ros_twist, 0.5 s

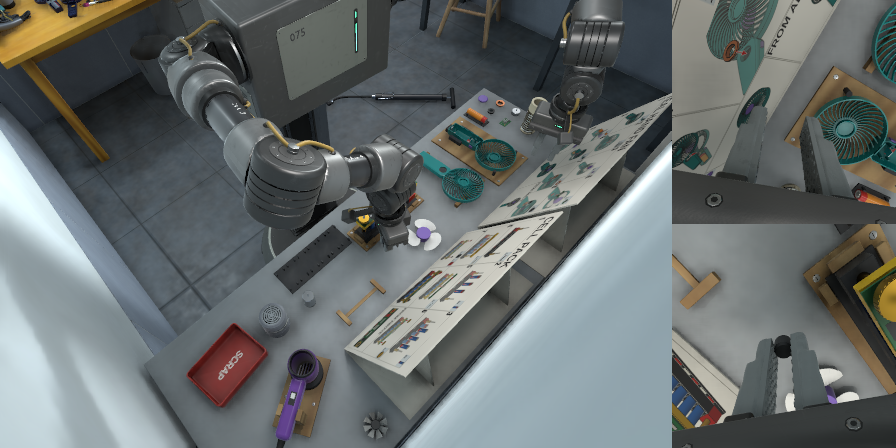R 444 -80 69, 0 0 -100, -95 31 0, 13. L 514 339 141, 0 0 -100, -92 -39 0, 28. Base. Camera 783 -410 924, -45 27 -85, 59 80 -6

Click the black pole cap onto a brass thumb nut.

right_twist: {linear: {x: -0.120, y: -0.008, z: 0.128}, angular: {x: 0.00, y: 0.00, z: 0.00}}
right_gripper: {position: 0.000}
left_twist: {linear: {x: 0.000, y: 0.000, z: 0.000}, angular: {x: 0.00, y: 0.00, z: 0.00}}
left_gripper: {position: 0.028}
cmd_vel: {linear: {x: 0.000, y: 0.000}, angular: {z: 0.000}}
